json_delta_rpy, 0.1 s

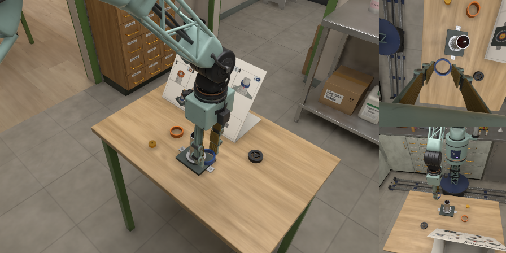R 868 -71 152, 0 -1 -100, 100 -1 0, 58. Camera 354 -473 897, 53 49 -69, 68 -73 0

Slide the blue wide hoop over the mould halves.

{"arm": {"position": {"x": 6.2, "y": 8.5, "z": 11.0}, "grip": 0.30}}
